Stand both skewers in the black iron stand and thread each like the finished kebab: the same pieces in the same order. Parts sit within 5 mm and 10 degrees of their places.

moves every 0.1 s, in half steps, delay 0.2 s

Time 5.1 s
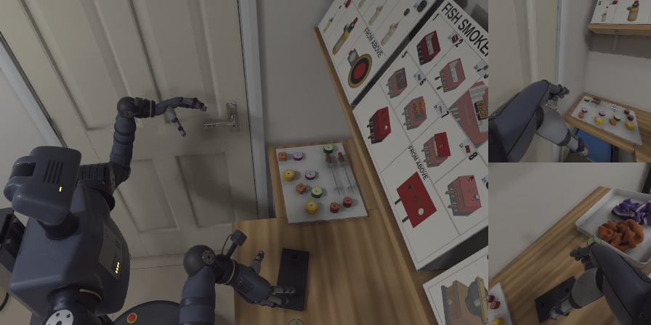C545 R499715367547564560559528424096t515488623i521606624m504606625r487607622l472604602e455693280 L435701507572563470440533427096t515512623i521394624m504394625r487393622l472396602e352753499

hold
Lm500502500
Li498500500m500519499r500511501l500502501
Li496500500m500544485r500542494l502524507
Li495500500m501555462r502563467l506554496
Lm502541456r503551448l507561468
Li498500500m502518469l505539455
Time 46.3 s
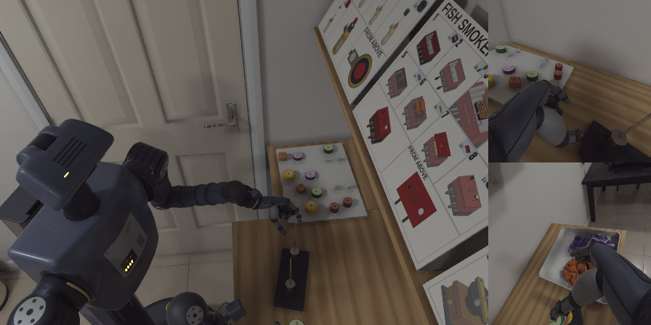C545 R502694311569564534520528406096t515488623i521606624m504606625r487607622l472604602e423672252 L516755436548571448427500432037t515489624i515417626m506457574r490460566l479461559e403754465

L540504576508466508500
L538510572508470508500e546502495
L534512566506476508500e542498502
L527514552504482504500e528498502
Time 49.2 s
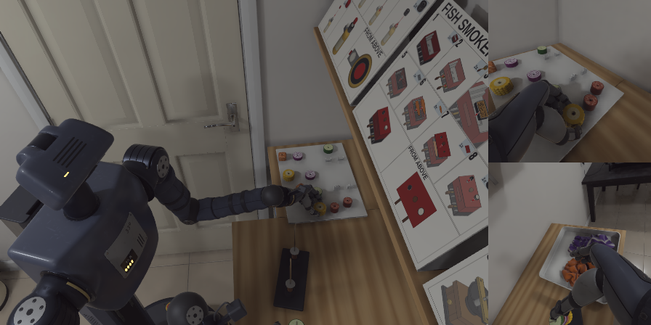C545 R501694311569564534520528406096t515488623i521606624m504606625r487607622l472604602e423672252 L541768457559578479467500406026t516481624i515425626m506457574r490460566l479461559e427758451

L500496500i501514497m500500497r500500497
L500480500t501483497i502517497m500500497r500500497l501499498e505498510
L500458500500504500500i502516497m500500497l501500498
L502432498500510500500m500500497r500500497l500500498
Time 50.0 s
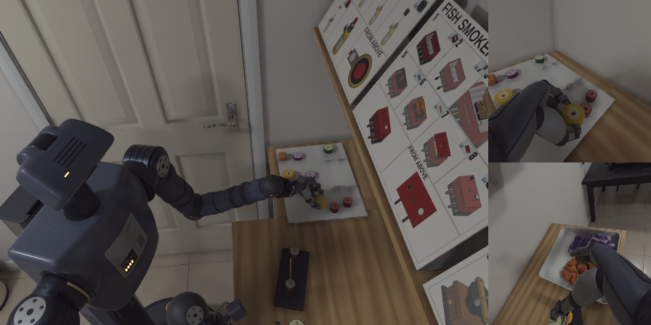C545 R502694311569564534520528406096t515488623i521606624m504606625r487607622l472604602e423672252 L541752455557578474458500409023t515480624i515427625m506457567r490460559l479460554e435755457

L511414447500534500500e557472517
L504420436500536500500m500499498r500499499l500499499
L498428428500536500500
L490436423500536500500
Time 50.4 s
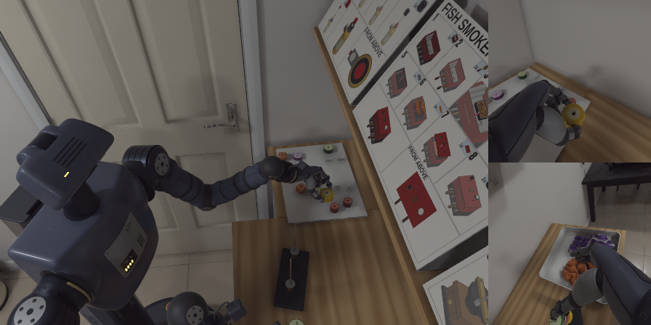C545 R502694311569564534520528406096t515488623i521606624m504606625r487607622l472604602e423672252 L543731442548578459435500424023t515480624i515427625m506456564r490459557l478459552e447749460

L484444423498536500500m500499499r499499499
L480450421498538500500
L478456421500538500500
L470460418500536500500
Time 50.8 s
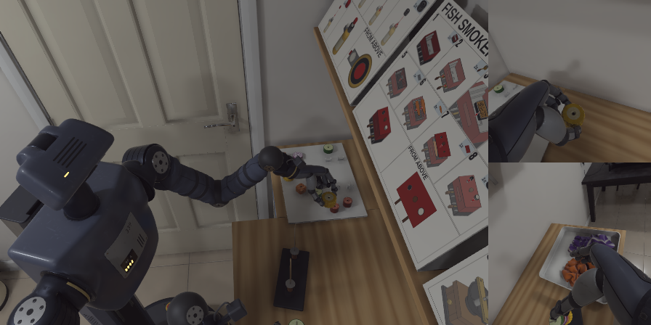C545 R502694311569564534520528406096t515488623i521606624m504606625r487607622l472604602e423672252 L541719427537578449419500442024t515480624i515427625m506455563r490458556l478458551e457744458

L463466414498534500500
L455472411498530500500
L451478413500528500500
L443488417500524500500
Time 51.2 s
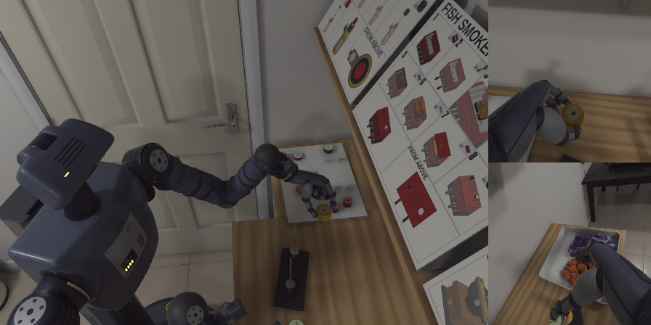C545 R502694311569564534520528406096t515488623i521606624m504606625r487607622l472604602e424672252 L533711408522578441406500465024t515480624i515427625m506455562r490458556l478458551e463742452

L434498422500518500500
L430508432
L431512442e485516475
L446512455e487512481
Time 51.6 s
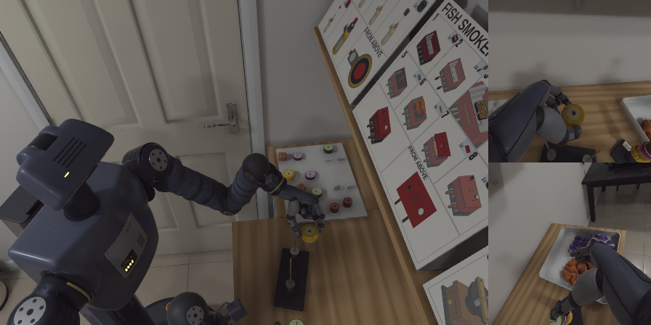C545 R502694311569564534520528406096t515488623i521606624m504606625r487607622l472604602e424672252 L517710389513578439402501480024t515480624i515427625m506455562r490458556l478458551e463743445

L465510472e491510485
L485506487498502502500e494506492
L496502496
L500500500
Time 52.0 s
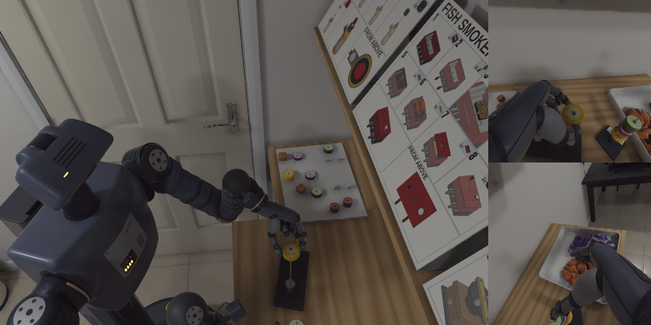C545 R502694311569564534520528406096t515488623i521606624m504606625r487607622l472604602e423672252 L509712382513578439402501480024t515480624i515427625m506455562r490458556l478458551e461746441

hold
L500502500
L502510500
L504520500
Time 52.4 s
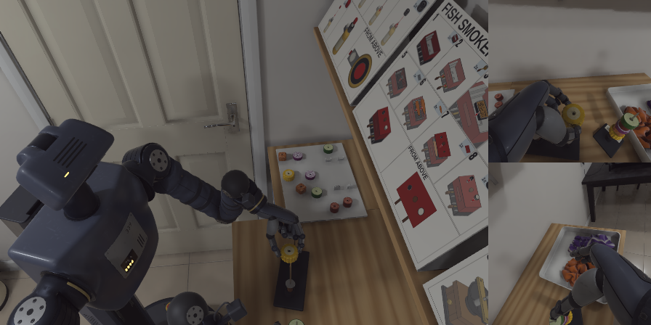C545 R502694311569564534520528406096t515488623i521606624m504606625r487607622l472604602e423672252 L509712381512578438402500481024t515480624i515427625m506455562r490458556l478458551e461746441

L502532500
L500544498t503483497r500499500
L500564496
L500582496
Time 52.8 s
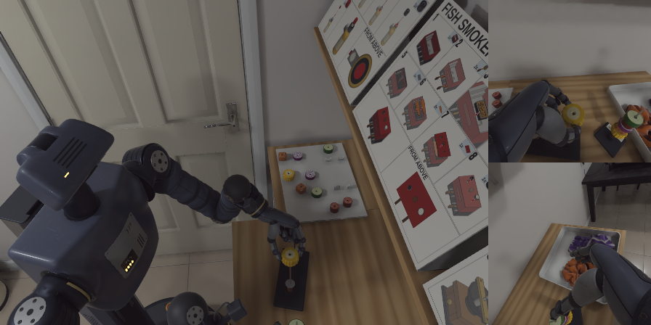C545 R502694311569564534520528406096t515488623i521606624m504606625r487607622l472604602e423672252 L510719381512578438402500481024t515479624i515427625m506455562r490458556l478458551e455749444

L502592498
L502592500
L502584502e438512533
L502572504t501488498i502513498
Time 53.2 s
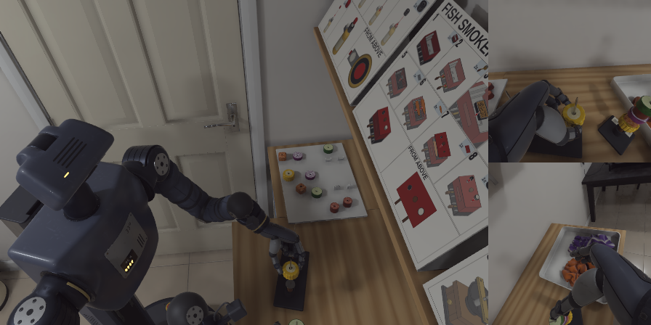C545 R502694311569564534520528406096t515488623i521606624m504606625r487607622l472604602e423672252 L510738381512578438402500481024t516479624i515427625m506455562r490457556l478458551e439755450

L500554502t500496499i500504499
L500534500t500501500i500499500
L500516498t500502500i500498500
Lt500503500i500497500
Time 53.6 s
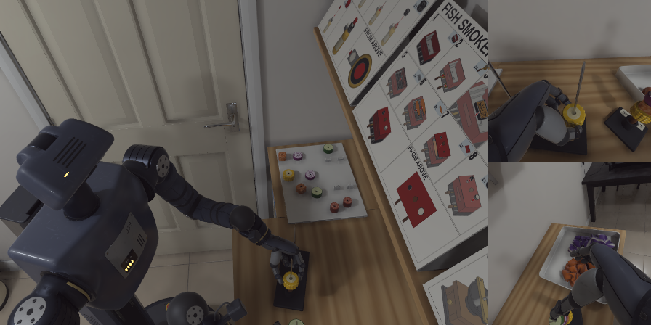C545 R502694311569564534520528406096t515488623i521606624m504606625r487607622l472604602e423672252 L510750381512578438402500481025t516481624i515425625m506455562r490457556l478458551e431756454

Lt500504500i500496500
Lt500508500i500493500m500501505r500501502l500501501
Lt499507500m500502507r500502506l501502505
Lm500502508r500501505l500501504
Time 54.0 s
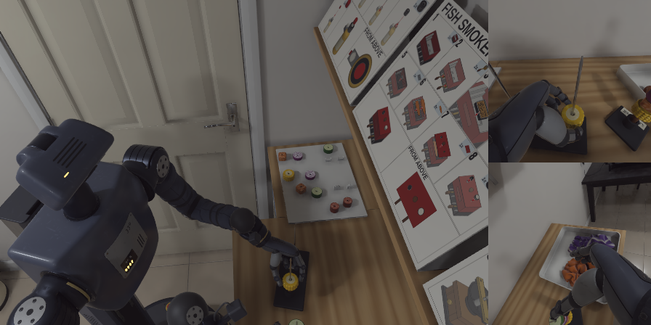C545 R502694311569564534520528406096t515488623i521606624m504606625r487607622l472604602e423672252 L510751381512578438402500481032t516485624i515421625m506455563r490457557l478459552e430756454

Lm500500506r500501503l500501503
Lm500500505r500500502l500500502
L496500504r500500502
L485500515m500500502r500500502l501500502
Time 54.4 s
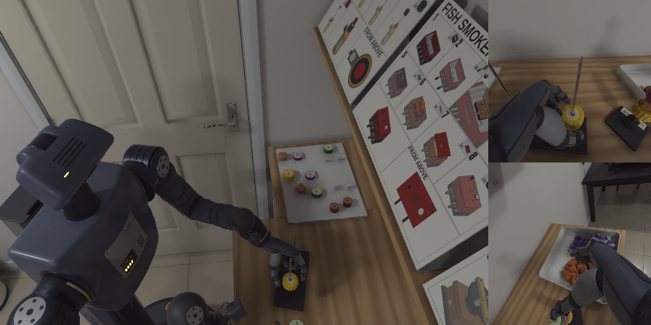C545 R502694311569564534520528406096t515488623i521606624m504606625r487607622l472604602e423672252 L510751381512578438402500481038t515490624i515417625m506457572r490459562l478460556e430756454

L470502532r500500502
L453508551r500500502l500500502
L442518565
L446528577r500501501l500500501
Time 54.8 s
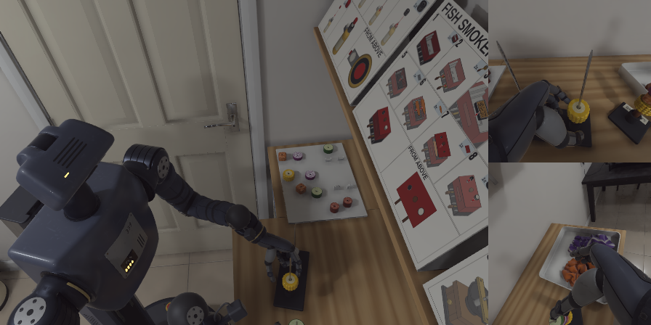C545 R502694311569564534520528406096t515488623i521606624m504606625r487607622l472604602e423672252 L504752387512578438402500481038t515490624i515417625m506457574r490459564l479460558e423755461

L455536586r500501501
L471538593e421438590
L485536597502498500500t500496500i500504500e437432583
L500528600504496502500t500495500
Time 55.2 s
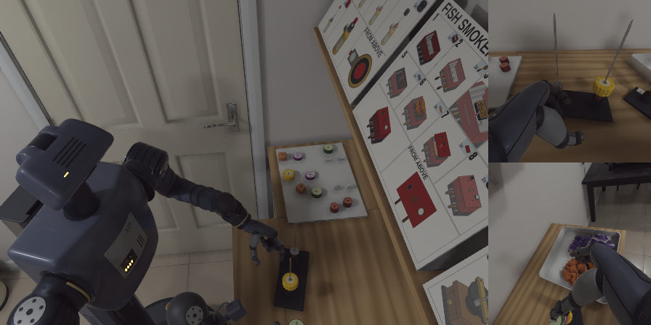C545 R502694311569564534520528406096t515488623i521606624m504606625r487607622l472604602e423672252 L494760409512578438402500481038t515490624i515417625m506457574r490460566l478460559e404746480

L512518601506492502500t500497500i500503500
L519508599512484505500t500495500i500505500
L521502595518476507500t501489499i501511499m500500497r500500497l501500498
L521498589522472509500t500500501i500499500m500499500r500500501l501501500
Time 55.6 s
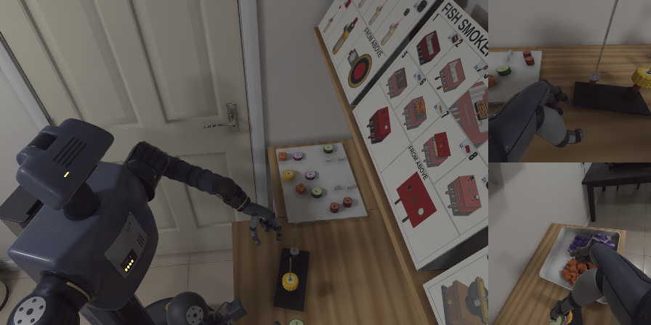C545 R502694311569564534520528406096t515488623i521606624m504606625r487607622l472604602e423672252 L496763428515581443403499474032t515486624i515421625m506457574r490460566l478460559e397734492

L523494583522470509500t500503500m500500501r500500501
L531490584522470509500e530498510
L539488588522472509500l500500501
L543488591518478507500
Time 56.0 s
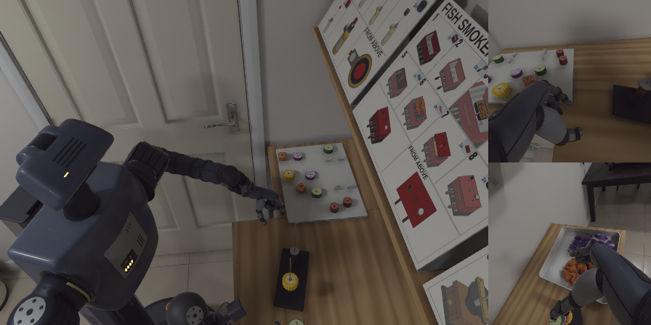C545 R501694311569564534520528406096t515488623i521606624m504606625r487607622l472604602e423672252 L502762448519589460411498454031t515485624i515421625m506457574r490460566l479461559e399733493

L543486591514484505500
L543482593508490502500
L545478593e527468528
L549482585e531466528
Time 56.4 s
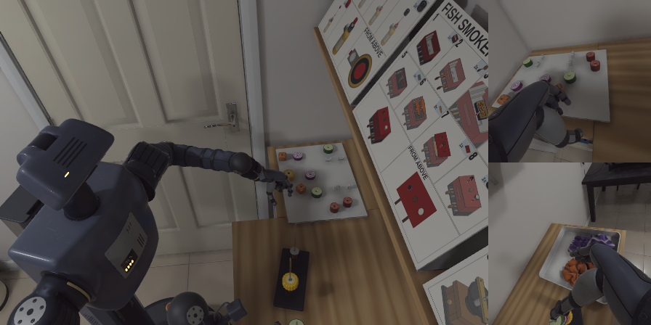C545 R502694311569564534520528406096t515488623i521606624m504606625r487607622l472604602e423672252 L511760469520594471418500443032t515485624i515421625m506457574r490460566l479461560e407729497

L552488573
L543500550502500500500
L529512528
L514510509
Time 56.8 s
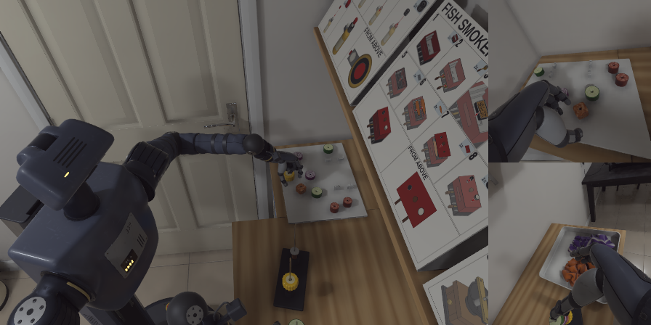C545 R502694311569564534520528406096t515488623i521606624m504606625r487607622l472604602e423672252 L522757484520594471418500443032t515485624i515421625m506457574r490460566l479461560e414723502

hold
L500500500
hold
L500504498
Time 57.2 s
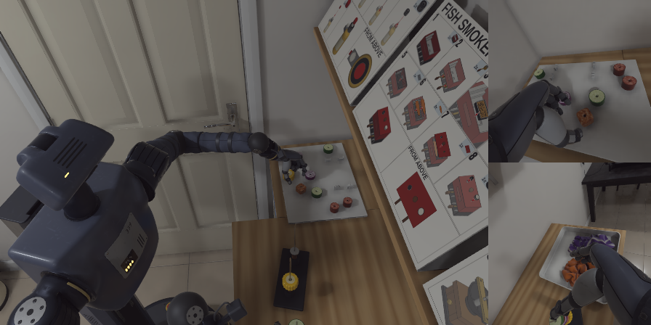C545 R502694311569564534520528406096t515488623i521606624m504606625r487607622l472604602e423672252 L524759486520594472418500443032t515485624i515421625m506457574r490460566l479461560e415723502

L504512492
L511522485
L515532481
L515536481t500495500i500504500
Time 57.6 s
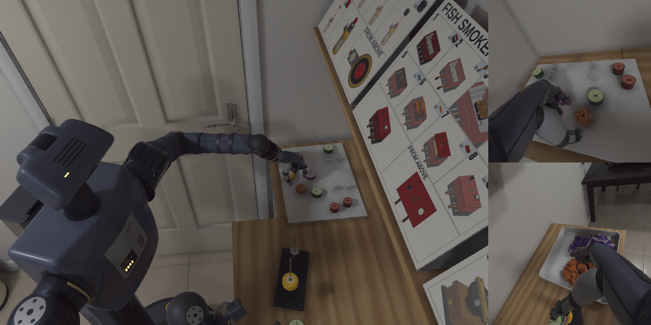C545 R502694311569564534520528406096t515488623i521606624m504606625r487607622l472604602e423672252 L525761484520594472418500443032t515485624i515421625m506457574r490460566l479461560e416724501

L509530486t500487500i500512500
L504520494i500512500
L500508498t500489500i500511500
Lt500498499i500504499m500500499r500500499l500500499
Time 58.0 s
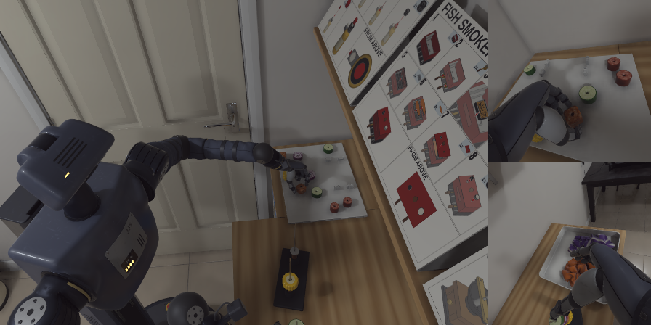C545 R502694311569564534520528406096t515488623i521606624m504606625r487607622l472604602e424672252 L527768481520594472418500443017t515476624i515430626m506457574r490460566l479461560e418727499

Lt501493498i502510497m500500497r500500497l500500498
L500502500t501486496i502516495l501500497
L500498500t501484496i502515496m500500497r500500497
L500482500t502483496i502515496m500500497r500500497l501499497
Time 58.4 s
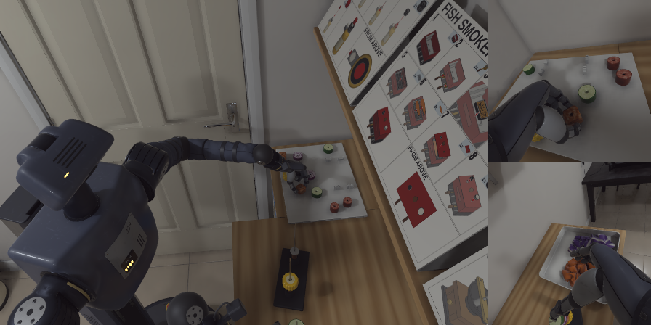C545 R502694311569564534520528406096t515488623i521606624m504606625r487607622l472604602e423672252 L527768481520594472418500443015t515475624i515433625m506457572r490460564l479461557e418727499

L502462498m500500497r500500497
L507444482m500500497r500500497l500500498
L510430464i502516496m500500497r500500497l500500498e529476512
L509418452e537472512
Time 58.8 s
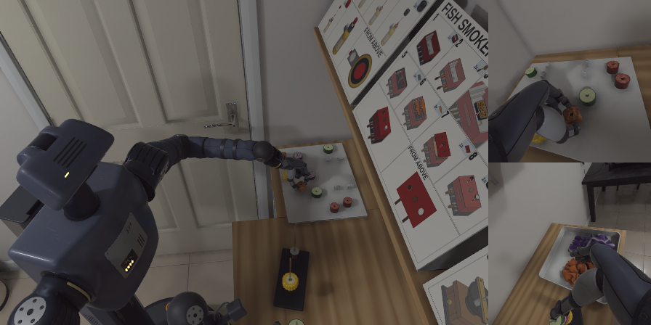C545 R502694311569564534520528406096t515488623i521606624m504606625r487607622l472604602e423672252 L528759478520594472418500443015t515474624i516432625m506457568r490460560l479461555e420725500

L505412444t501484496m500500497r500499497l500499498e543472510
L499412438e547470511
L496414436e550466509
L492418433498504500500m500499498r500499499l500499499e552462507
